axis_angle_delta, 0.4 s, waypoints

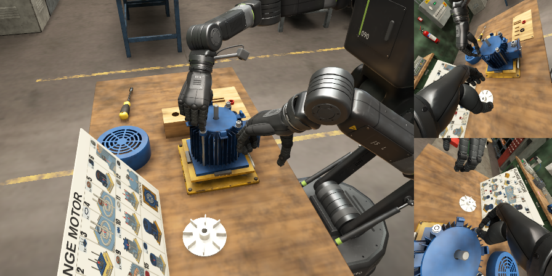R 607 112 206, 1 1 -100, 41 91 1, 0, tips 15 38 123, 17 55 124, 6 44 70, -10 41 62, -22 39 56. L 497 288 243, 0 0 -100, -57 82 0, 59, tips 15 -10 125, 21 -84 126, 4 -84 125, -13 -85 122, -28 -87 109. Base. Camera 720 756 702, -15 -76 -64, -98 20 -1

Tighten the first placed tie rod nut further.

right position: 0.1 0.1 0.0; rotation: -0.57 0.78 0.25 0.3; gripper: 0.0; thumb: 0.0 0.6 -0.1; index: 0.0 -0.6 -0.1; middle: 0.0 0.0 -0.4; ring: 0.0 0.0 -0.4; little: 0.1 0.1 -0.2
left position: 0.1 0.0 0.0; rotation: -0.52 0.67 0.52 0.2; gripper: 6.0; thumb: 0.0 0.0 0.0; middle: 0.0 0.0 0.0; ring: 0.0 0.0 0.0
base: 0.0 0.0 0.0
